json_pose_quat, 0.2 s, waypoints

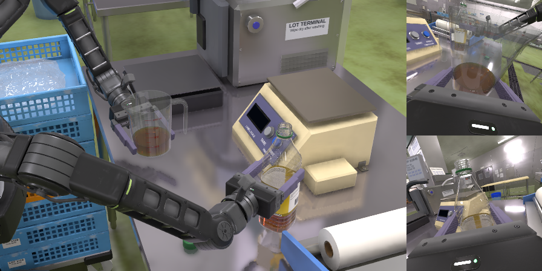R 743 -327 158, 84 55 1, 55 -84 0, 79. L 514 -12 84, 27 -91 -30, -96 -29 0, 107. Camera 270 -1213 895, 26 80 -55, 95 -32 -1
{"right": {"position": [0.743, -0.327, 0.158], "rotation": [0.203, -0.675, -0.202, -0.680], "gripper": 0.079}, "left": {"position": [0.514, -0.012, 0.084], "rotation": [0.353, 0.647, -0.481, 0.473], "gripper": 0.107}}

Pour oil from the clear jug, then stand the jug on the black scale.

{"right": {"position": [0.744, -0.327, 0.157], "rotation": [0.203, -0.676, -0.202, -0.679], "gripper": 0.075}, "left": {"position": [0.522, -0.017, 0.106], "rotation": [0.343, 0.658, -0.467, 0.481], "gripper": 0.097}}
